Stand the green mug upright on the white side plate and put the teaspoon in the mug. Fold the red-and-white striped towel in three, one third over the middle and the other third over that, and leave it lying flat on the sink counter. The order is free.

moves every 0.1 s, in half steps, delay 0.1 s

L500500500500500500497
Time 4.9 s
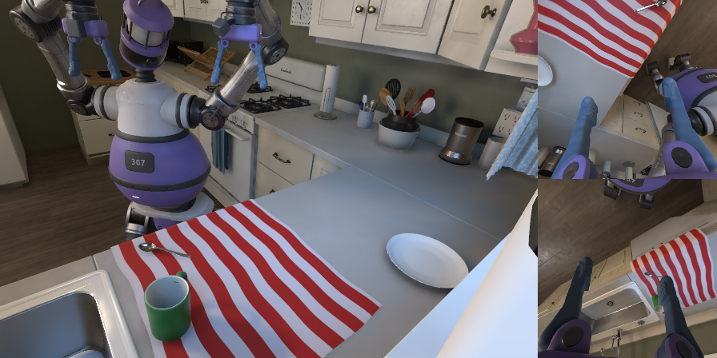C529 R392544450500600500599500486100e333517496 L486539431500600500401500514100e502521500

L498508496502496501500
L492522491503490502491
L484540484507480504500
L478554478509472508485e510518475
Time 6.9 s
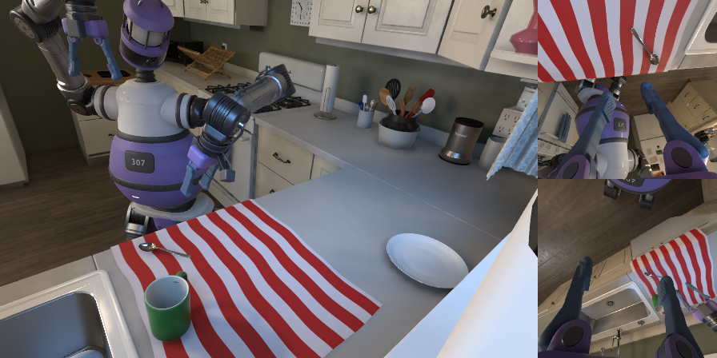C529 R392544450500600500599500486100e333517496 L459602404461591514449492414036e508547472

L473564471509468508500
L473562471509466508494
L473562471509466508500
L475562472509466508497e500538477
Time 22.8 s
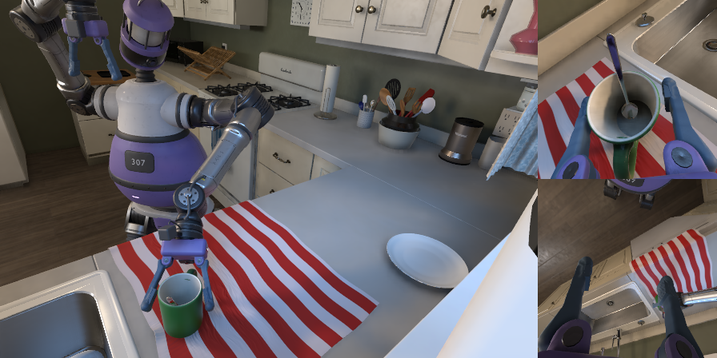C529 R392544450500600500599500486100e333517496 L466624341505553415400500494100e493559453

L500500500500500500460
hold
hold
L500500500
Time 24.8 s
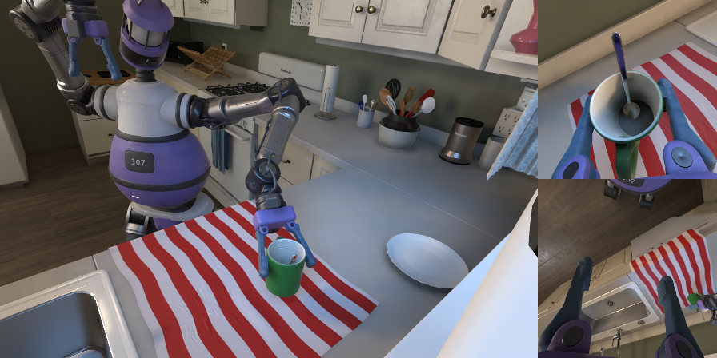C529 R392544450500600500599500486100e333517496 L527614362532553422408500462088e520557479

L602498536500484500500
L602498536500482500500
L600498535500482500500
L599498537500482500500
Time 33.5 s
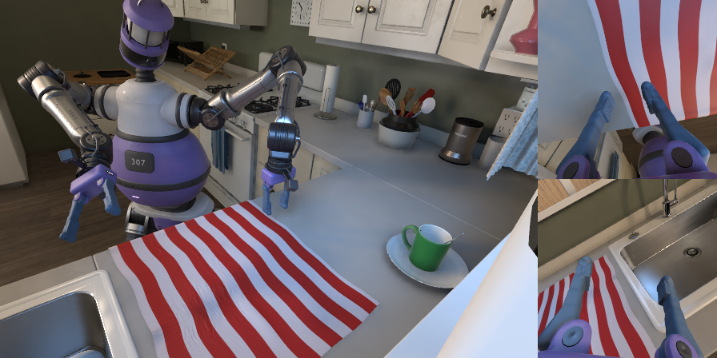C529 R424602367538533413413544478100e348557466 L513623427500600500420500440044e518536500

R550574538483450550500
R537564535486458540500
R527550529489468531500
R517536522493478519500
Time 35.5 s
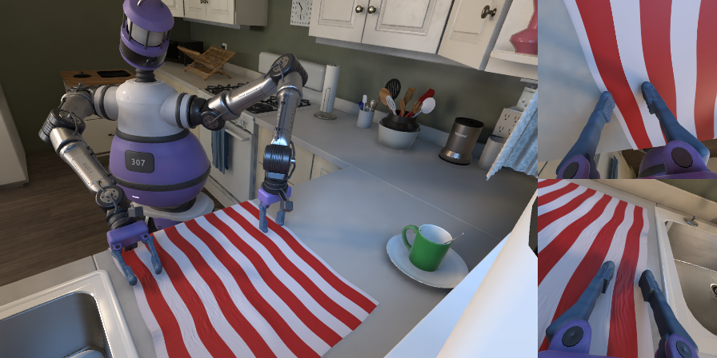C529 R440636371557541429422500437039e353588462 L512638425500600500420500440039e519541493

R505510503e501508498 L497510498500500500490
R507508504502500501490e498510499 L496508495500500500490
R509508505502500501490e501512498 L494508494501500503490
R508508502500500500490 L494508494501500503490
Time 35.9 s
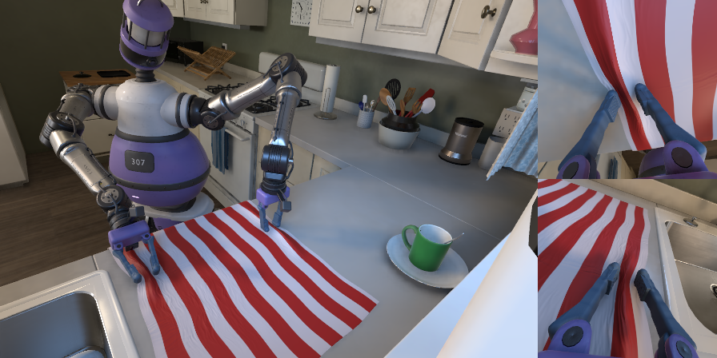C529 R441636372557540429422500437019e352589462 L510638425500600500420500440019e519541492

R511508504 L494508494500500500491
R510508503502500501495 L494508494500500500493
R511508504 L494508494502500501495
R508508502e503512502 L496508495
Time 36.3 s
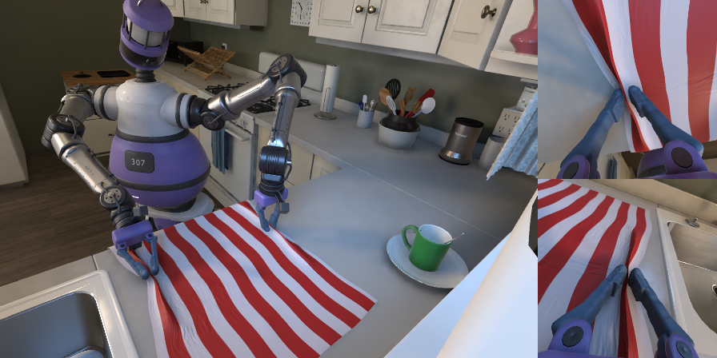C529 R443636373558540429422500437002e354590462 L509638423500600500420500440003e518541491

R508508502e499518502 L496508495500500500500
L495510497
hold
R505508503
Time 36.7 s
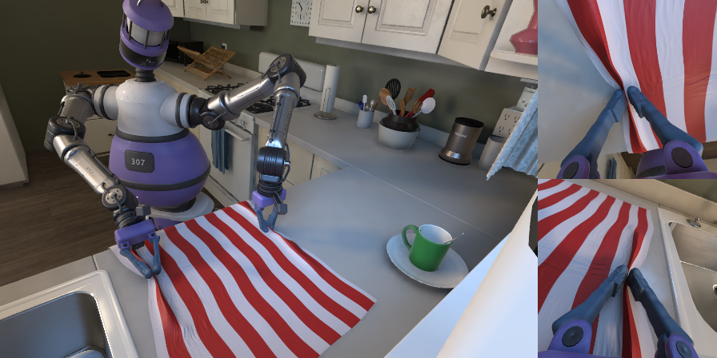C529 R443636373557541429422500437002e353592462 L508638423501600500420500440002e517541490

hold
hold
R503492499498500496500 L504492500497500498500
R502470497491498492500 L510470499490500494500
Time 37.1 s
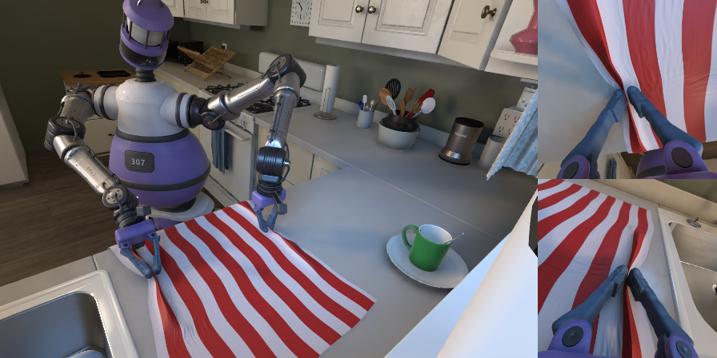C529 R444636373557540429422500437002e353592462 L508638423501600500420500440002e517541491

R496438491485500487500 L517436498482500487500
R492414491480500484500 L521410500478500483500
R491402488476500481500 L523404500474500480500e494464570
R488400484474500480500 L524406498474500480500e511486573
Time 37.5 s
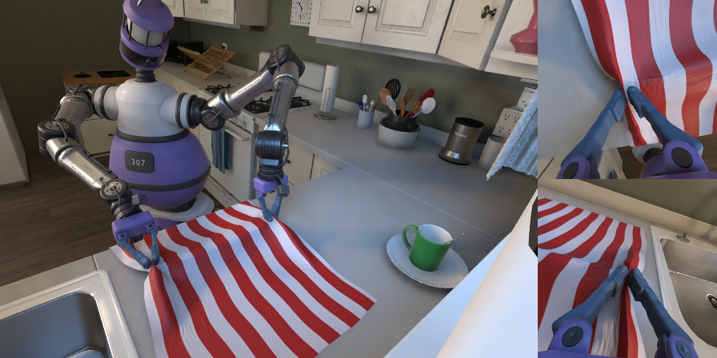C529 R444621372561525425423500437002e346595460 L512623422511598485420499440003e516532504

R489398482474502480500 L527406497477500480500e509490565
R488398481474504480500 L526406494477498480500e506496554
R489398480474504480500 L527404490477498480500e510506547
R491400479476504481500 L526404487480500479490e509506540
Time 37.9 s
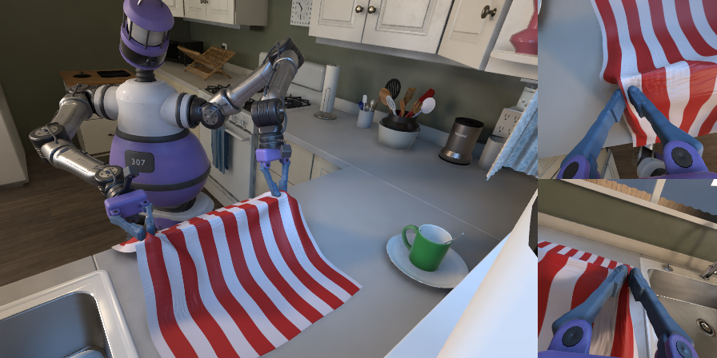C529 R445596370564499424424501436002e345600461 L516599420525590463420498440004e518532517

R491404479476504481500 L526406487480498479500e499496530
R488410481478504483500 L526408487479498481500e504504525
R485434482482506487490 L522426490484498484500e506506517
R485456482488508493500e519498507 L521452496489498487500
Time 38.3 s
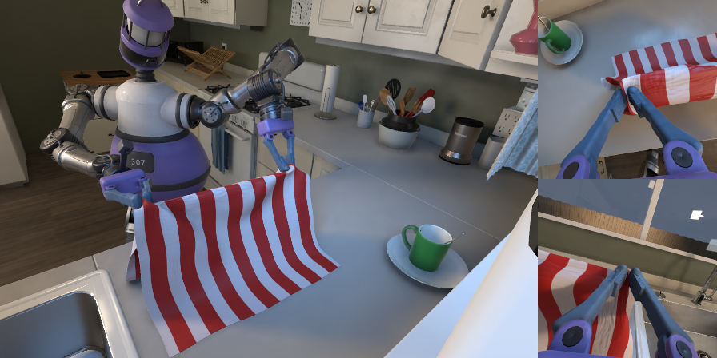C529 R446578369564481426424501435003e353603464 L519582417534580451419498441002e519533522

R484480484493506496500e501488498 L517476498
Re493492496
R481504485500506500500
R481504485
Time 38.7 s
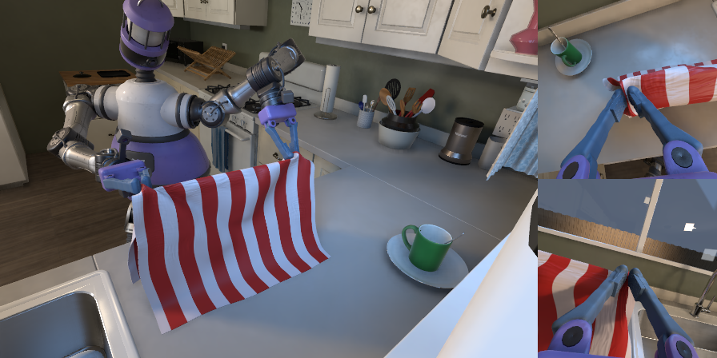C529 R447574369563475426424500435002e354601464 L520577416537577447419498441002e519533523

hold
hold
hold
hold
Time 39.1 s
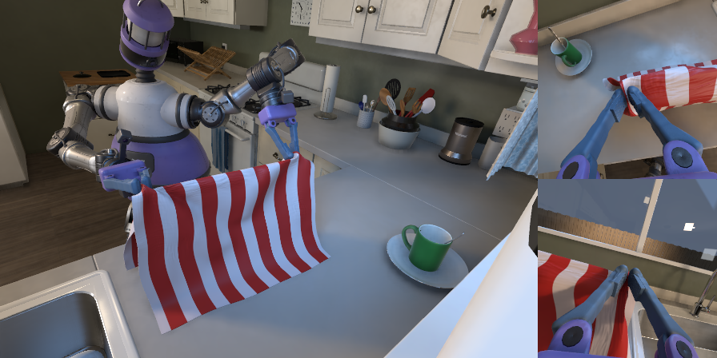C529 R447574369563476426424500435002e354601464 L520577416537577447419498441002e519533523

hold
hold
hold
hold
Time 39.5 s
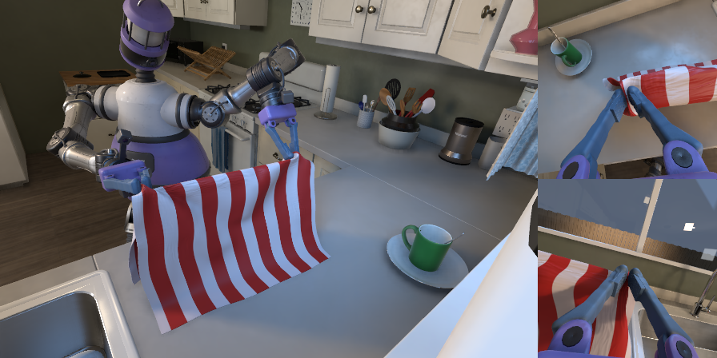C529 R447574369563476426424500435002e354601464 L520577416537577447419498441002e519533523

hold
hold
hold
hold
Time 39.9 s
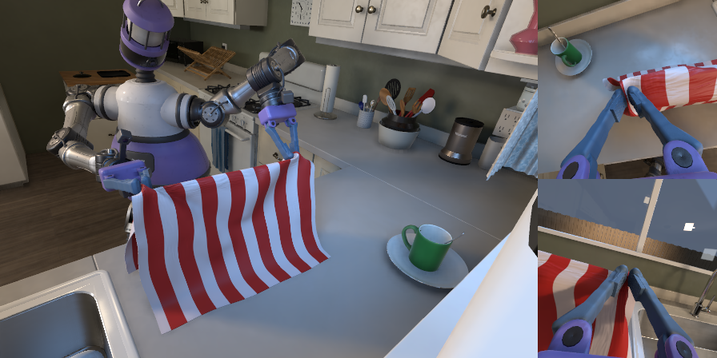C529 R447574369563476426424500435002e354601464 L520577416537577447419498441002e519533523

hold
hold
hold
hold
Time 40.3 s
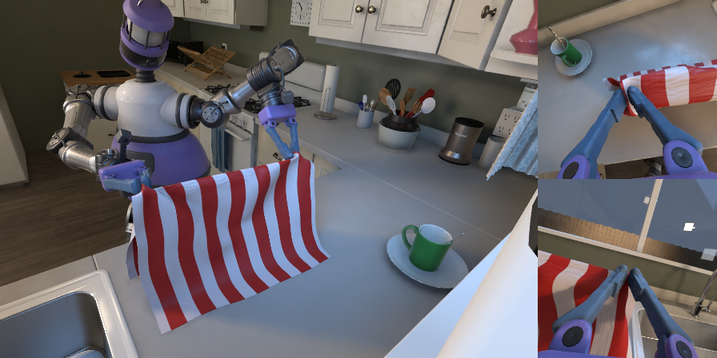C529 R447574369563476426424500435002e354601464 L520577416537577447419498441002e519533523

hold
hold
hold
hold
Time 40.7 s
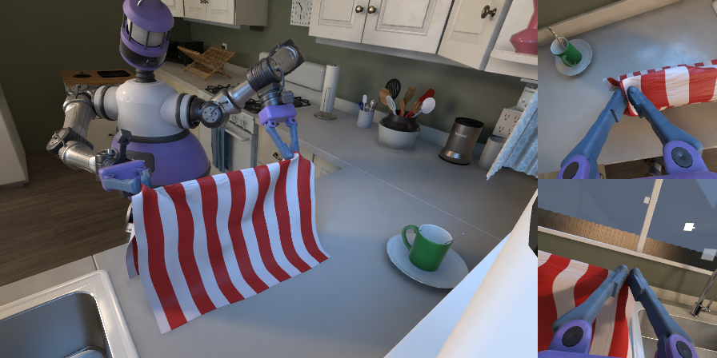C529 R447574369563476426424500435002e354601464 L520577416537577447419498441002e519533523

hold
hold
hold
hold
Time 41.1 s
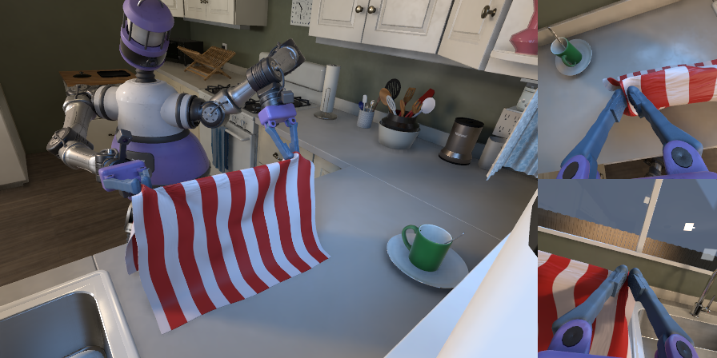C529 R447574369563476426424500435002e354601464 L520577416537577447419498441002e519533523

hold
hold
hold
hold
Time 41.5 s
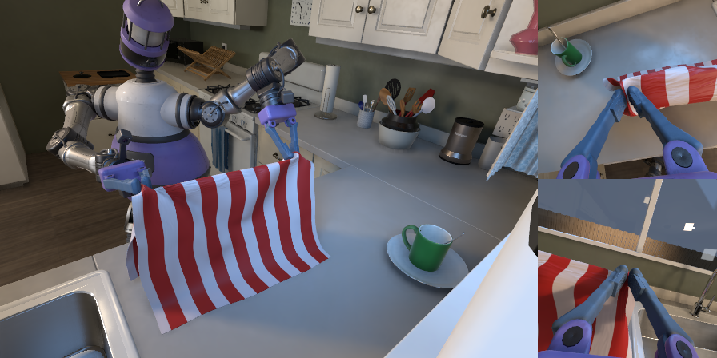C529 R447574369563476426424500435002e354601464 L520577416537577447419498441002e519533523

hold
hold
hold
hold
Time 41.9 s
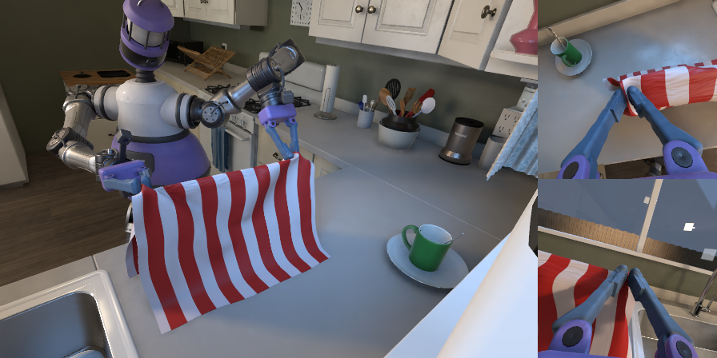C529 R447574369563476426424500435002e354601464 L520577416537577447419498441002e519533523

hold
hold
hold
hold
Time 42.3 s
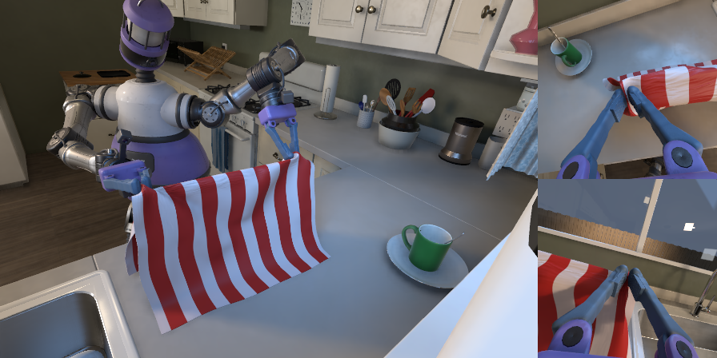C529 R447574369563476426424500435002e354601464 L520577416537577447419498441002e519533523

hold
hold
hold
hold
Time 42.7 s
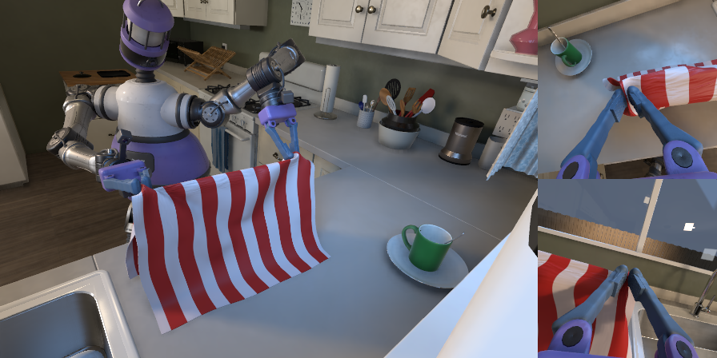C529 R447574369563476426424500435002e354601464 L520577416537577447419498441002e519533523

hold
R484518491 L502516504
R485530498502506501500 L495532504505498499500
R473536510504506505500 L487542518513498505500
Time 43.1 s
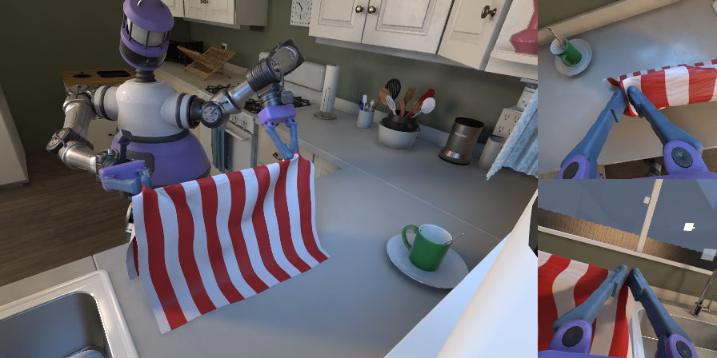C529 R446577370562476426423501436002e353603464 L519580416537577448419499441002e519533522

R463542525508504509500 L477544535519498511500
R455550534512502511500 L468544546522498513500
R449558540515502511500 L462554554526498515500
R445564542515502513500 L460562558528500516500
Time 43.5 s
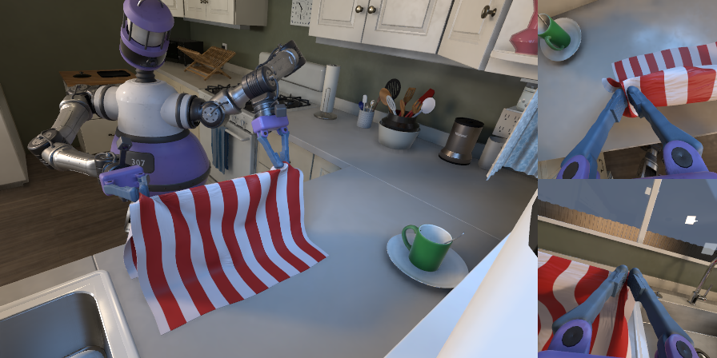C529 R439587379563485424423501436002e335603460 L511590424528587460420499440002e520534522

R445570542515504513500 L460568558528500516500e508508498
R448570542514504512500 L461568556528500516500e508508493
R449570540514502512500 L463570555528500516500e509514492
R449572540514502512500 L463572552525500517500e512518491
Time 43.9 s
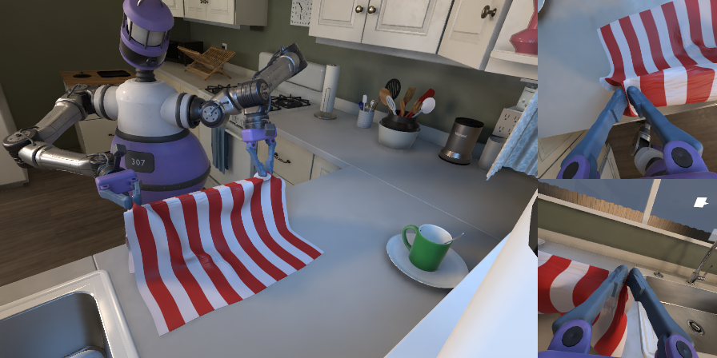C529 R431599388564497423423501436002e319603460 L503602434518595474420499440002e522537522

R449572540514504512500 L463572552525498517500
R449572540514504512500 L463570555526500515500
R449574540514502512500 L462570554526500515500
R449572540512502511500 L463568552524500514500
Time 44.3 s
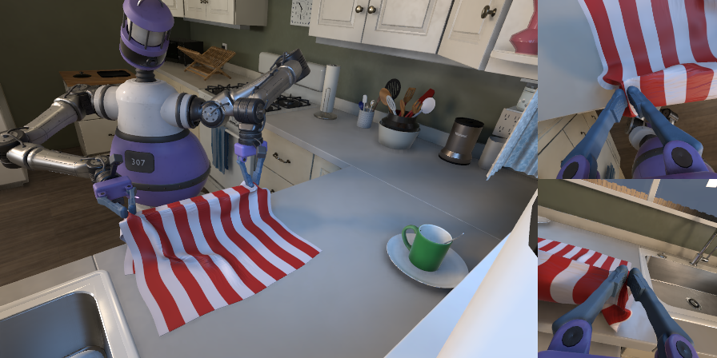C529 R422614399564510423423501436002e308606463 L494617445505599491420499440002e525541518

R450570538512504511500 L464568553524500514500
R453566537510504510500 L465564552521500512500
R459558532 L472554544512500507500
R465550524501502505500 L479544536508502502500
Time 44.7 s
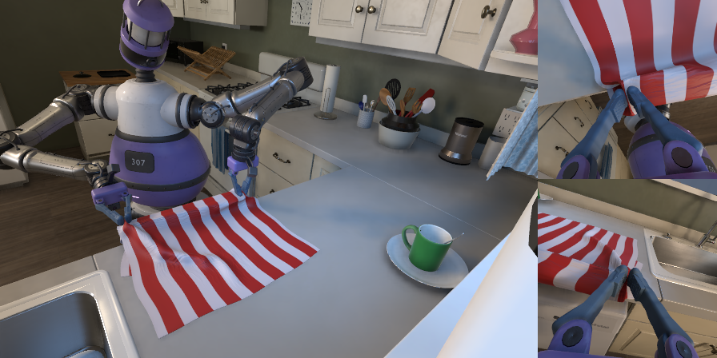C529 R413628408563519424423501436002e300610466 L485631455495600505420499440002e528546515

R472536516 L487532530
R479524509 L495522520
L500512512
hold
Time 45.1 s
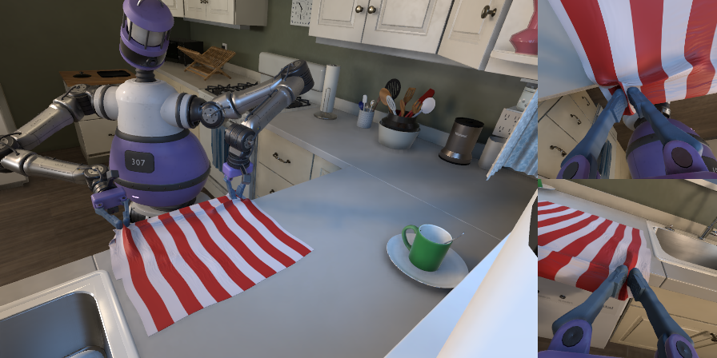C529 R410634413563520425423500436002e297613469 L482637459494600506420499440002e528547514

hold
hold
R489504491501504503510
R485504489501504503523
R483504486
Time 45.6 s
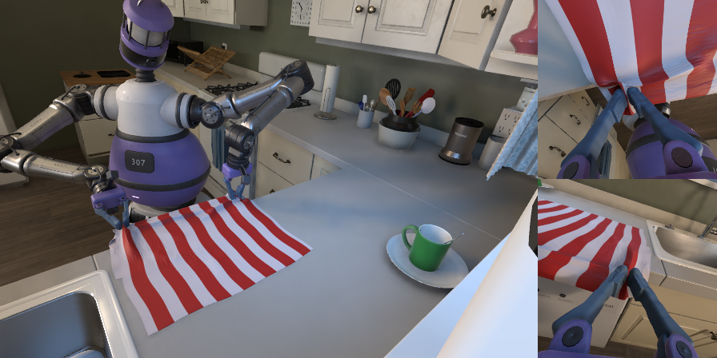C529 R409634413563521425423501436006e297613469 L482637459494600506420499440002e528547514

R478504483499502502535
R488500493
R492490491502500501508
R506458490505500503500
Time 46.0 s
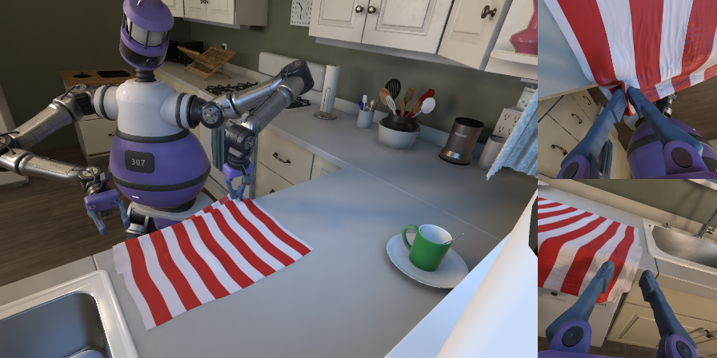C529 R406633410562521424422500437049e294611469 L482637460495600507420500440002e528547514

R521432484509500508500
R540444475517500514500
R553472464525500521500
R561488459528500523500
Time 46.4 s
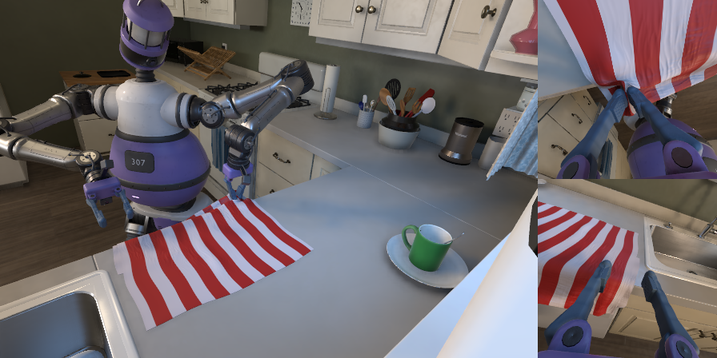C529 R414623404559536428422500437049e304591461 L482637460495600507420500440002e528547513

R557492461527500521500
R545492470522500517500
R530494480516500512500
R515498490
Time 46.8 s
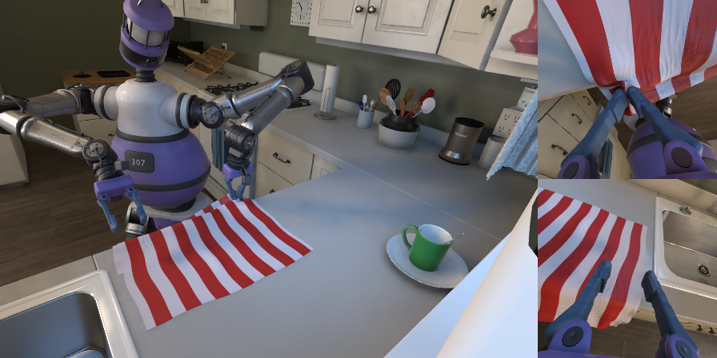C529 R424621397553555435422500437049e321574459 L482637460495600507420500440002e528547514

R505500499503500502500
hold
hold
hold
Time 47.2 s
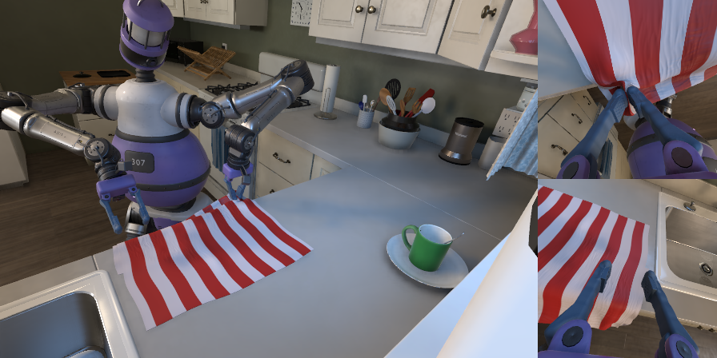C529 R425621397552556436422500437049e322574459 L482637460495600507420500440002e528547514

hold
hold
hold
hold
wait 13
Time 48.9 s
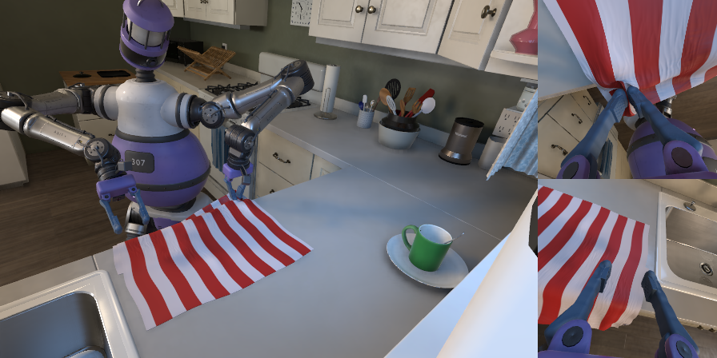C529 R425621397552556436422500437049e322574459 L482637460495600507420500440002e528547514

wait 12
R507512492
R517524482
R531540470
R538552462
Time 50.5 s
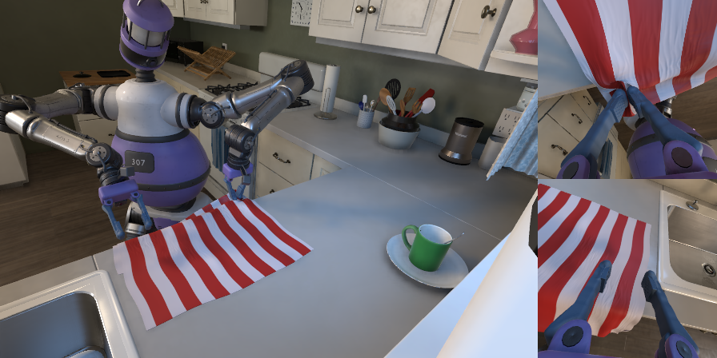C529 R428626393552556436422500437049e327577458 L482637460495600507420500440002e528547514

R529554470
R516544484
R506530494
R503520499498500499495
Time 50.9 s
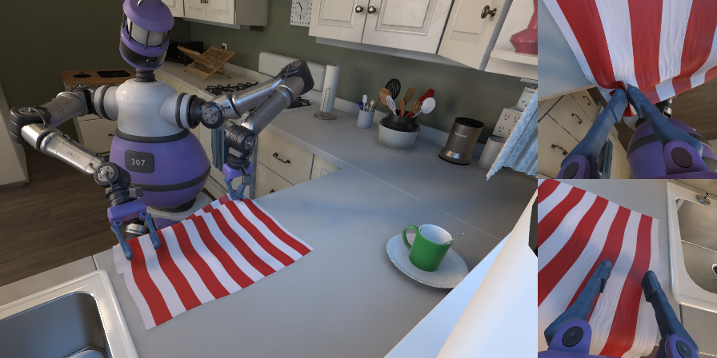C529 R433635389552556436423500437049e334585458 L482637460495600507420500440002e528547514

hold
R502508501502500501490
R505508503502500501490
R506506506502500501490
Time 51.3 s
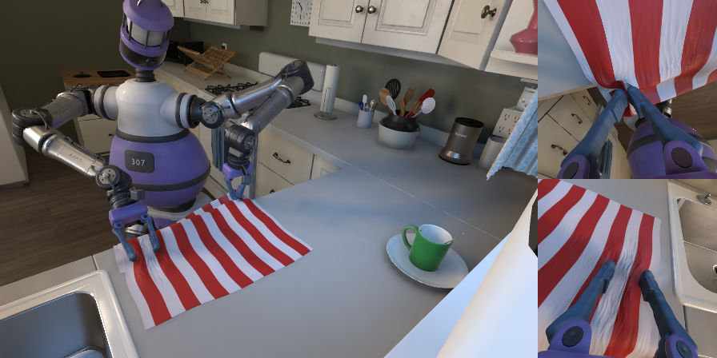C529 R433636389552556435423499437035e335585458 L482637460495600507420500440002e528547514

R508506507503500499490
R510506506501500498490
R512508507500500500490 L500500500
R512508507502500501490
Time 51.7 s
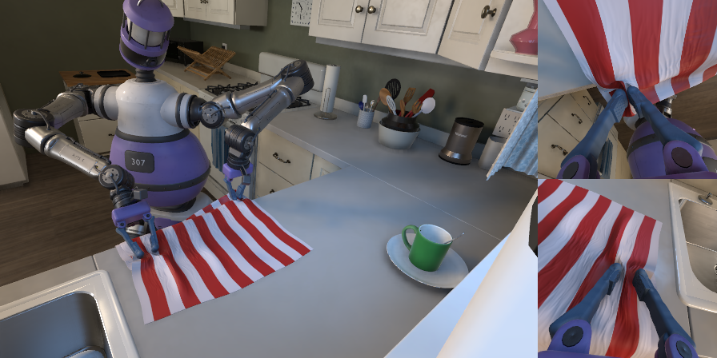C529 R435636390552555435422499437015e336586458 L482637460495600507420500440002e528547514

R510508506502500501492
R510508506500500500495
R509508505
R507508504503500499500
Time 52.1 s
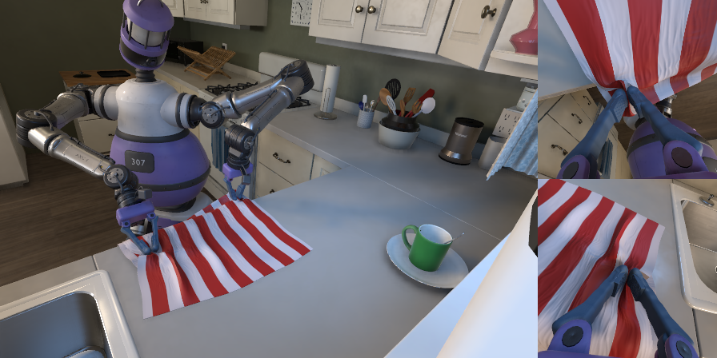C529 R437636391552555435422499437002e337586458 L482637460495600507420500440002e528547514

R505508503
hold
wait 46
R499508497
R497508494
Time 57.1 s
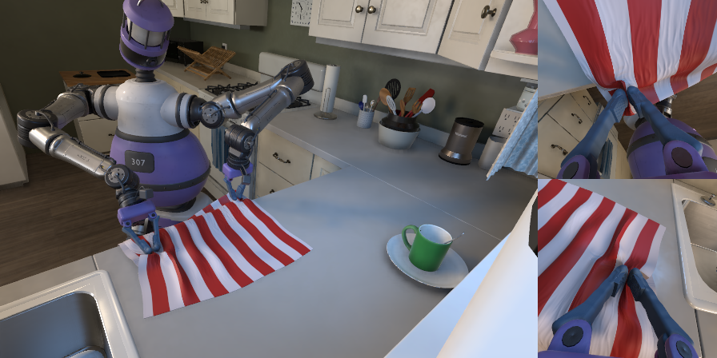C529 R437636391552556435422500437002e338586459 L482637460495600507420500440002e528547514

R492508486
R487508479
R482508476
R482508476500502500511
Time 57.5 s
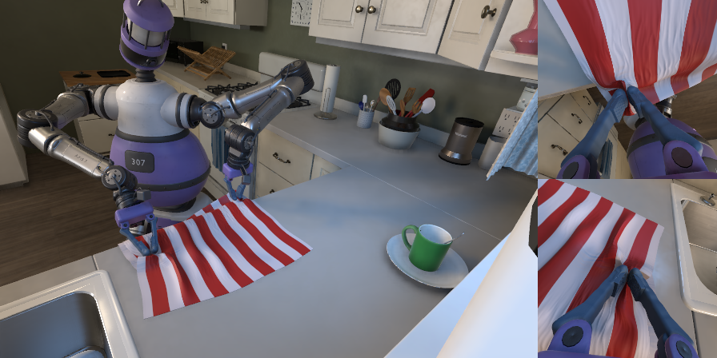C529 R436636388553556436423500437002e337586458 L482637460495600507420500440002e528547514

R482508480
R483506486502500501520
R485506489
R489506491502500501504
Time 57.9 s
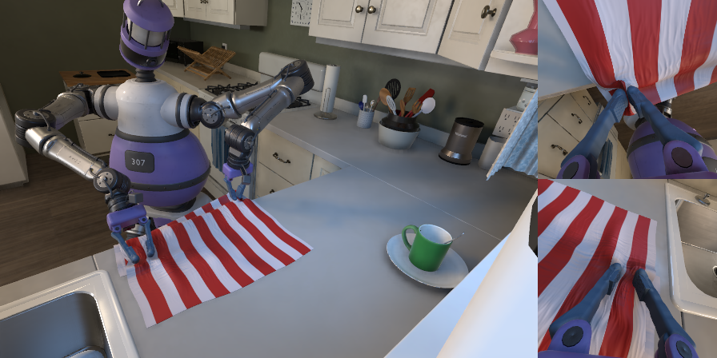C529 R433636385553555436423500437021e336585458 L482637460495600507420500440002e528547514

R493500496
R496492500500502500510
R496480507
R494470518500500500510
